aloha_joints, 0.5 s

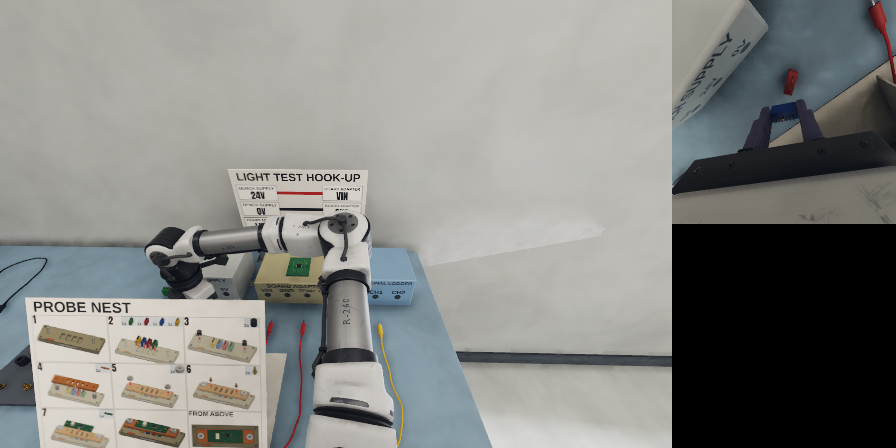R joints 7 100 -97 100 -81 82 -60, 625 349 69, 0 0 -100, -48 -88 0, 35. Torso joints 679. Base. Camera 258 2 608, 82 2 -57, 2 -100 0
[0.124, 1.746, -1.687, 1.737, -1.420, 1.428, -1.044, 0.32, 0.679, 0.000, 0.000, 0.000]

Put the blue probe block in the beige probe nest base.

[0.126, 1.768, -1.661, 1.732, -1.393, 1.451, -1.051, 0.23, 0.679, 0.000, 0.000, 0.000]
